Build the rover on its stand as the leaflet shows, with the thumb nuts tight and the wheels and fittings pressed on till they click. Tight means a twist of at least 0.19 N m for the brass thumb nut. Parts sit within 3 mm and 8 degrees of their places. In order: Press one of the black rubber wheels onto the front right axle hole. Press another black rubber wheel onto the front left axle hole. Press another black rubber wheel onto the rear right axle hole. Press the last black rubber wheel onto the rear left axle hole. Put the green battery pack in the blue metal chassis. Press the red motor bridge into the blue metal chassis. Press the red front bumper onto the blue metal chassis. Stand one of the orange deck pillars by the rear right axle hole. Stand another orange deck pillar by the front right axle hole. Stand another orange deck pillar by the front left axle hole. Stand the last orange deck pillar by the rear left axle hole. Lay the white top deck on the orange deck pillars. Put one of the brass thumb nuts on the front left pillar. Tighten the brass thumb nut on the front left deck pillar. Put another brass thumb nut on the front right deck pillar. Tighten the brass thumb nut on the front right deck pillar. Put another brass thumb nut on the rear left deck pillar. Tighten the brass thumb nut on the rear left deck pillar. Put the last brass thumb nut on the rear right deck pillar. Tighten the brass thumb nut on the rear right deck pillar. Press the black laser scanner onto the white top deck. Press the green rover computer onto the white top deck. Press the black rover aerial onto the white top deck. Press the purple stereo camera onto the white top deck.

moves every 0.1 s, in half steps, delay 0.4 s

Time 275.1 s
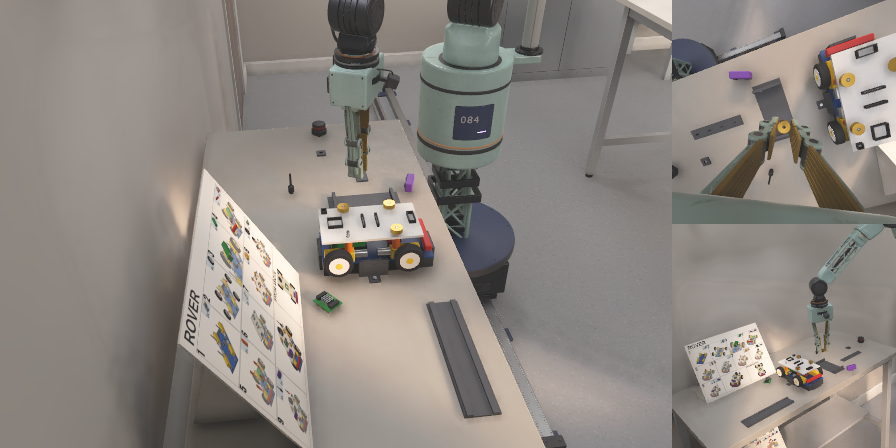C535 R507669545501600503470503405023e550510623

R482486385494432500500
R484492388494434500500
R485502396496438501500
R488518421495454502500
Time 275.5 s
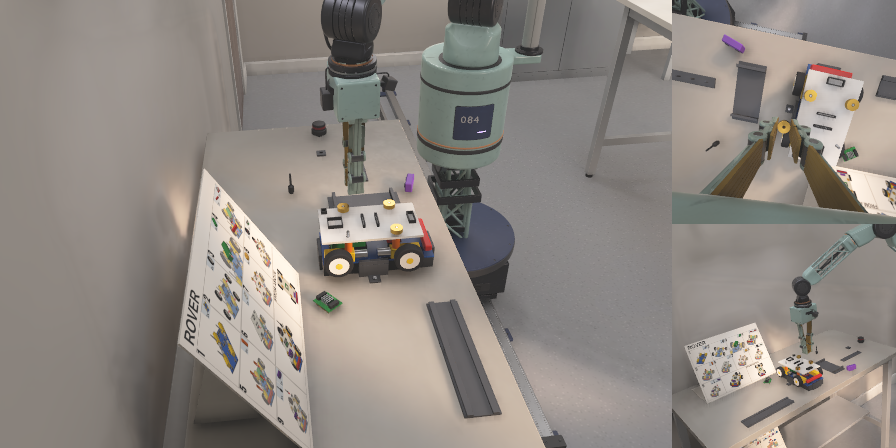C535 R504664521500600503522503403023e549521611

R494530453495474502500
R499522480493488502500
hold
hold
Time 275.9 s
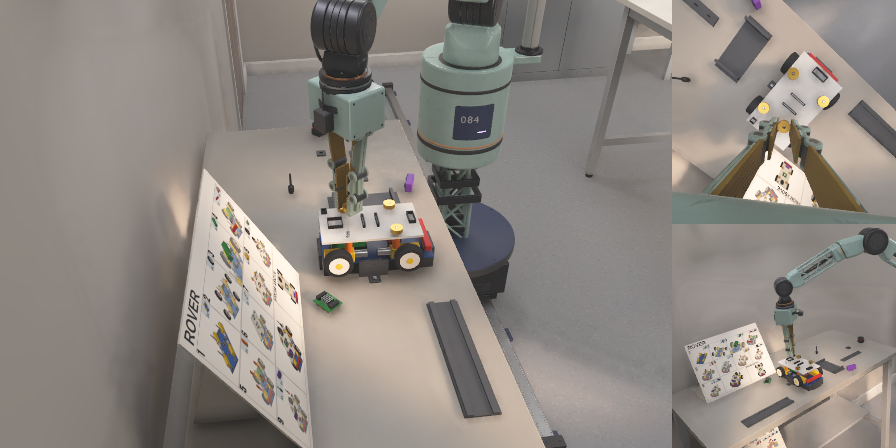C535 R501662497500600503566502425023e546539597

R501504503
R502510501
R503514499
R501514498
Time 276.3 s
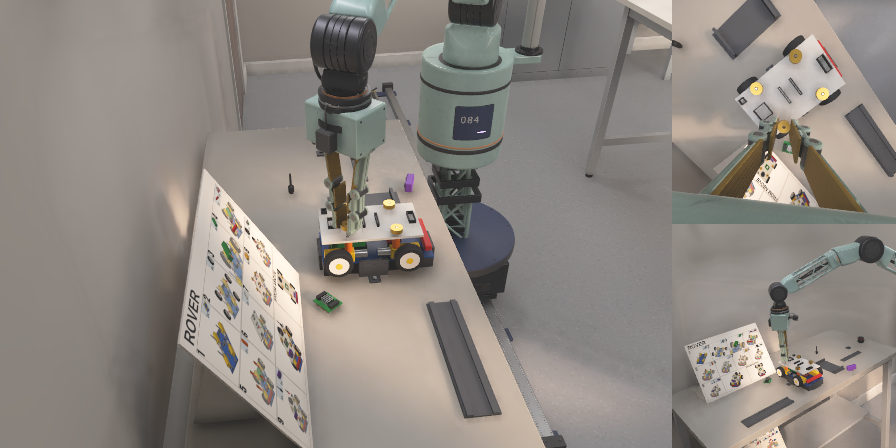C535 R500666491499600501575502434023e546544593

R500510500
hold
hold
hold
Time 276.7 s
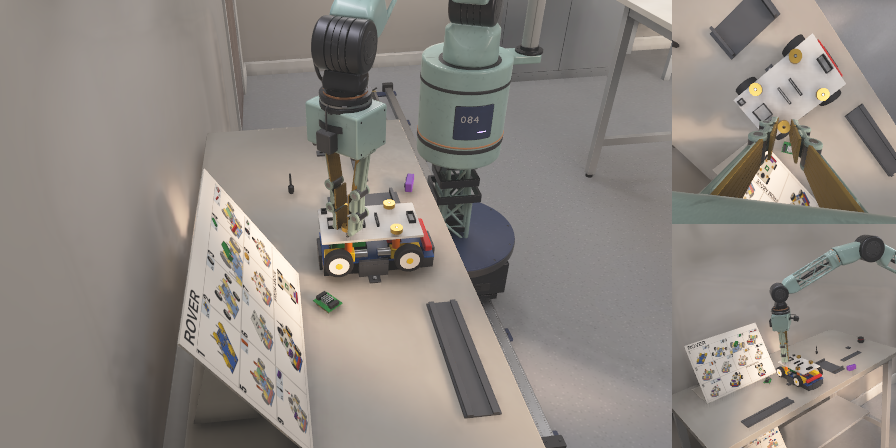C535 R501668491499600500575501434023e546544593

R501506498
R501512498500506500500
R501510498500534500500
R501504498500566500500
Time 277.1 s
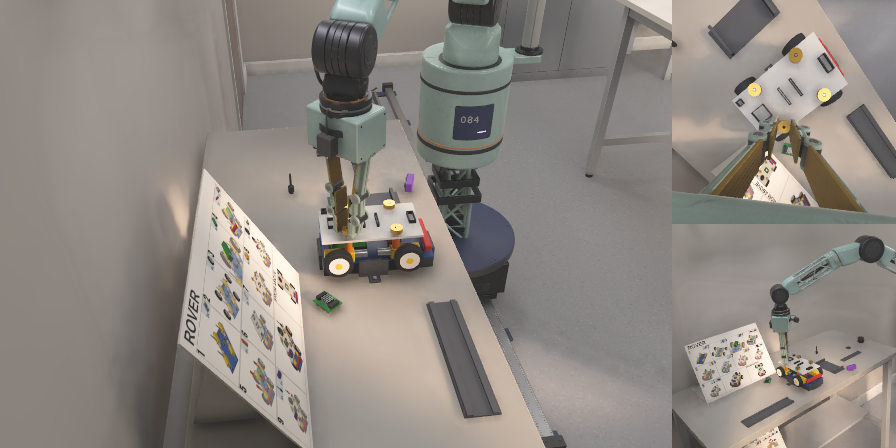C535 R501669491499600500575501434023e546544593

R501506498498582499500
R501506498498582499500
R503506499500584500500
R503506499500584500500
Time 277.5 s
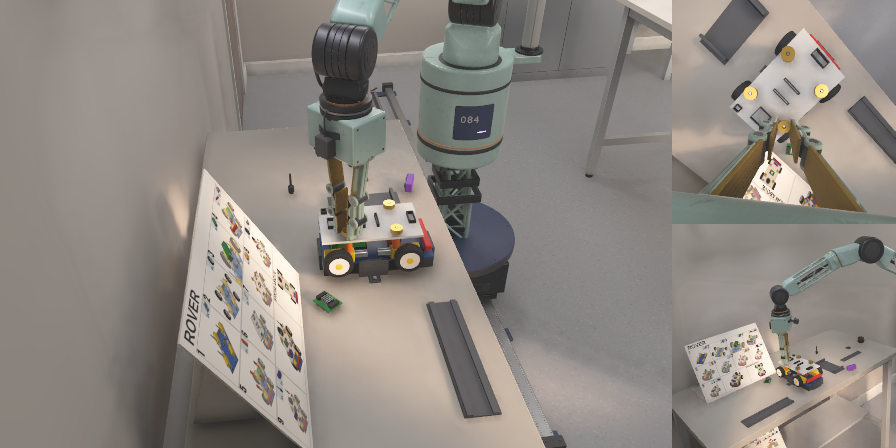C535 R501670491499600501563501422023e545545593

R503506499500584500500
R500504500498584499500
R502504501499584497500
R503504499499584497500
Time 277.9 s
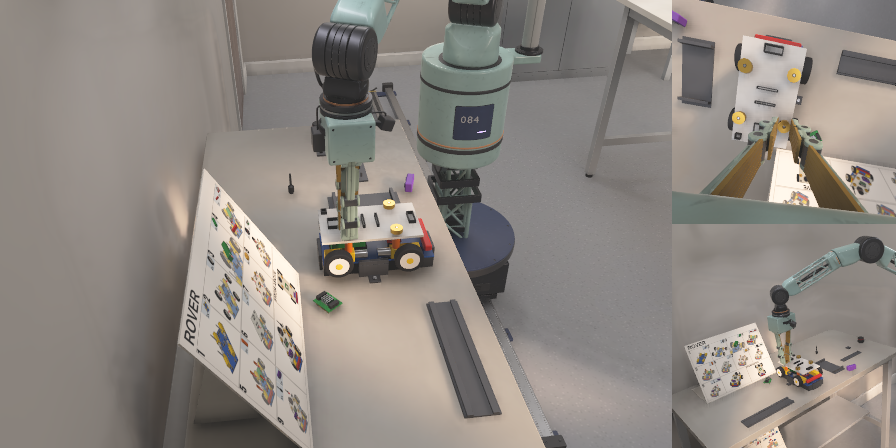C535 R501670491499600501506501400023e545545593

R503504499501584498500
R503504499500584500500
R503504499500584500500
R503504499500584500500
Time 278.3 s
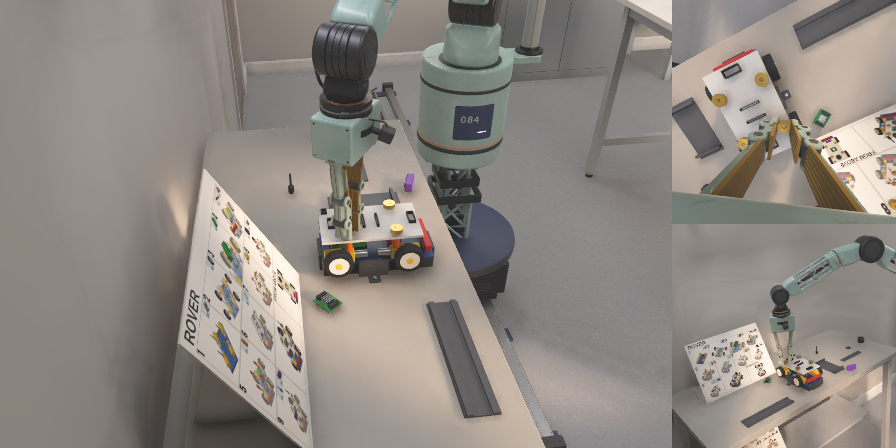C535 R501670492500600500447500415023e546544593

R503504499501582498500
R502504501500584500500
R502504501500584500500
R503504499500584500500
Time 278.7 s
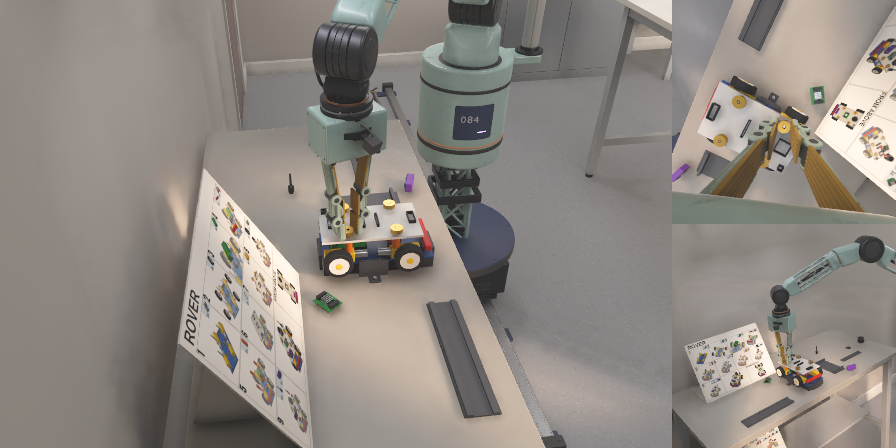C535 R501670492500600500407500463023e546545593

R503504499499584497500
R503504499498584499500
R503504499500582500500
R503504499501584498500
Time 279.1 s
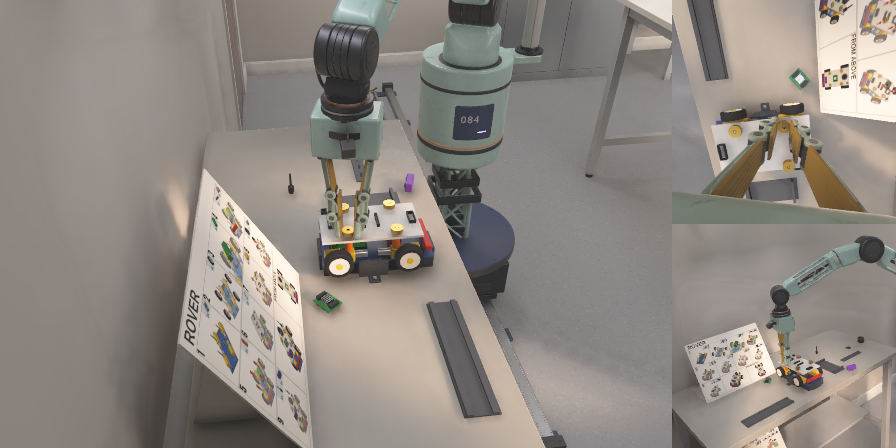C535 R501670492500600500403500523023e546545593

R503504499501584498500
R501504498498584499500
R503504499498582499500
R501502498498584499500
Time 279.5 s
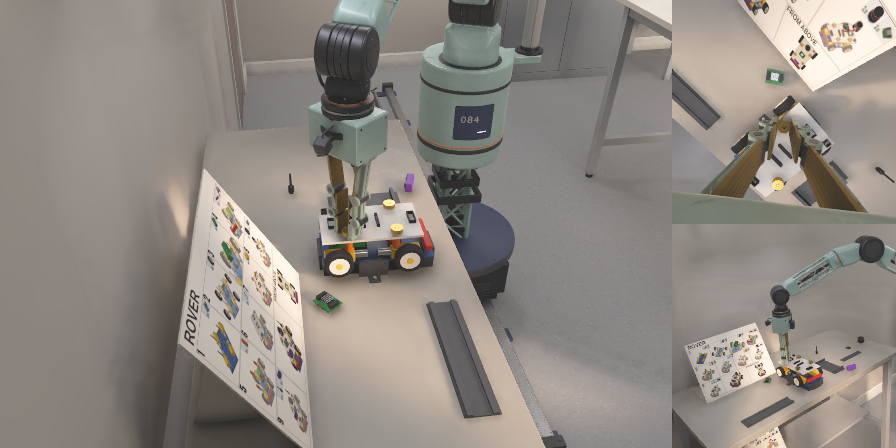C535 R501670492500600499429500570023e546545593

R501502498500584500500
R501502498500584500500
R501502498498584499500
R501502498498584499500
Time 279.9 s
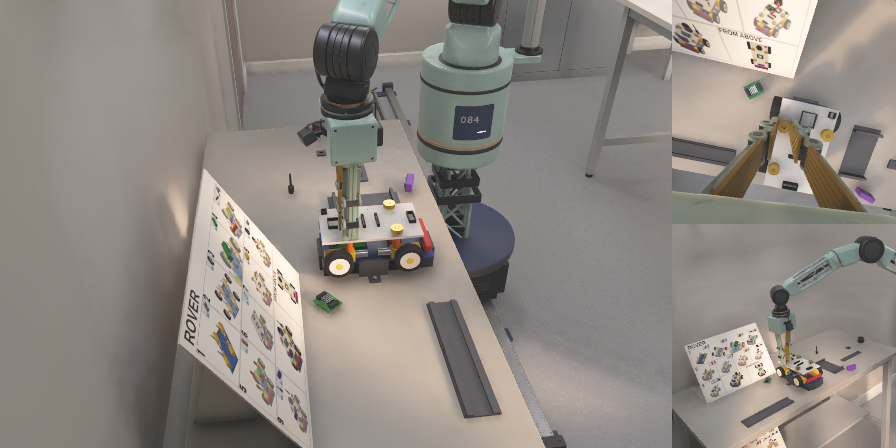C535 R501670492500600499490501600023e546545593

R501502498498584499500
R501502498500584500500
R501502498500584500500
R501502498498582499500
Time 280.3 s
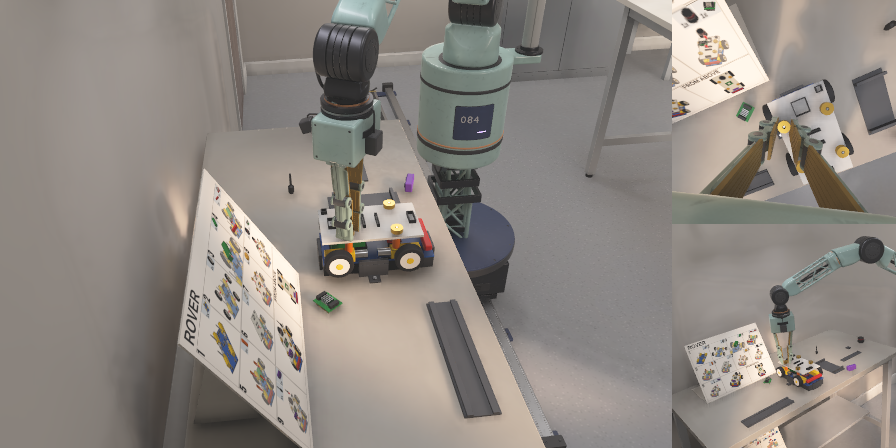C535 R501670491499600499550501586023e546545593

R501502498498582499500
R501502498498584499500
R501502498500570500500
R501502498500546500514
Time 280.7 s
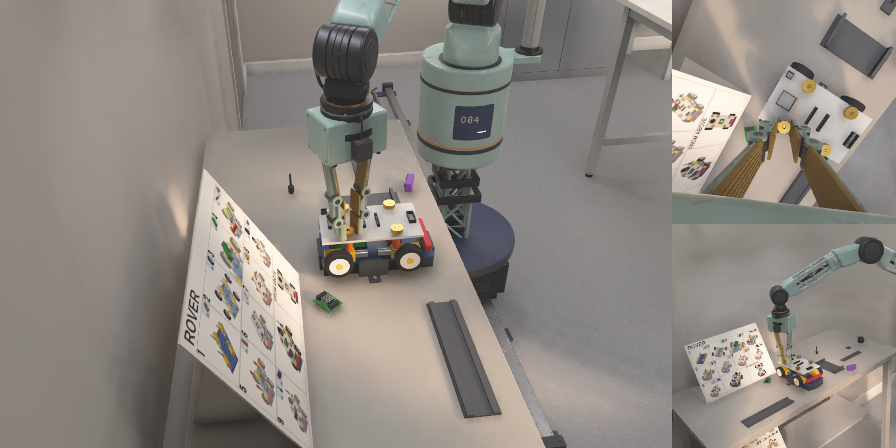C535 R501670491499600500591501541023e546546592

R501502498500524500506
hold
R501502498500502500500
hold
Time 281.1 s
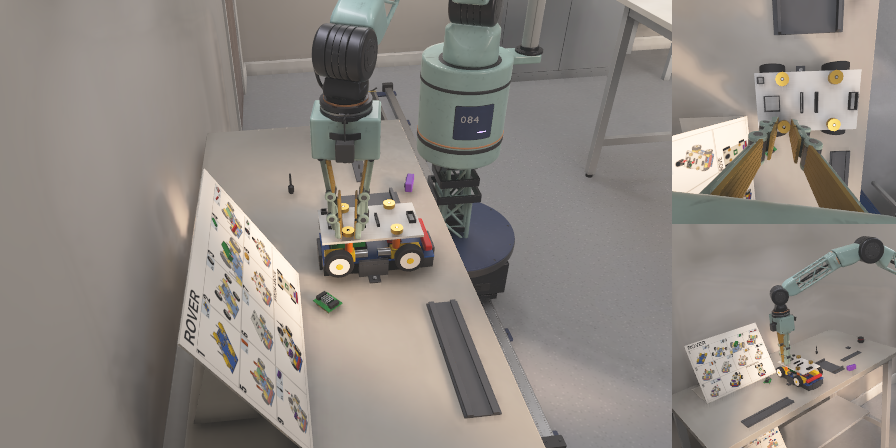C535 R501670491499600500599501488023e545545593

R500500500500480500500
R499496502500446500500
R499494502500424500500
R499494502500418500500
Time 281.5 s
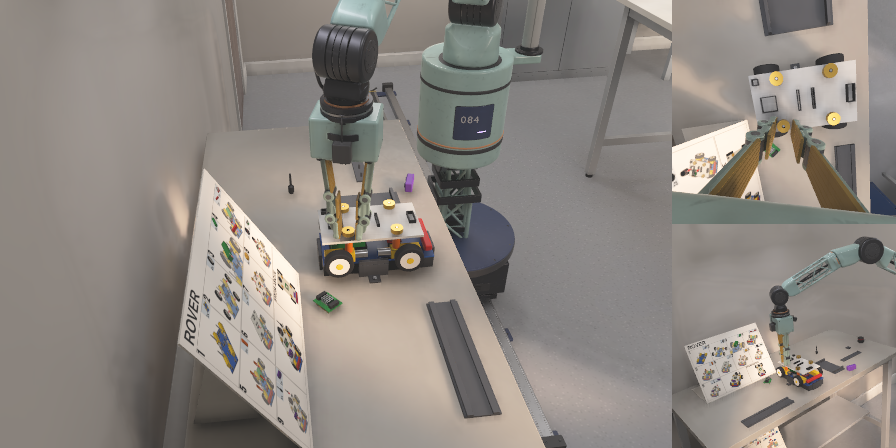C535 R501671491499600500598501481029e545546592

R500496500500418500500
R500496500500418500500
R502498501500418500500
R502498501500420500500
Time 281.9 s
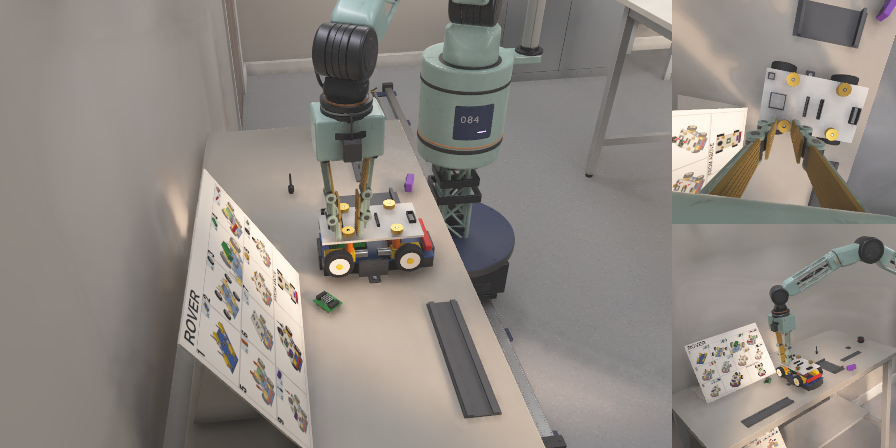C535 R501670491499600500598501522029e546545593

R500500500500420500500
R500500500500418500500
R500500500500418500500
R500500500500418500500
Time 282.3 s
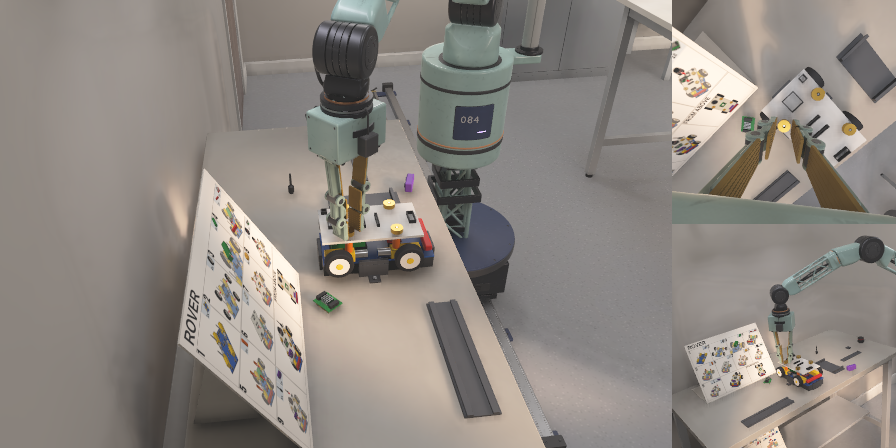C535 R501669491499600499567501574029e546545593

R500500500500420500500
R498502499500420500500
R500500500500418500500
R500500500500418500500
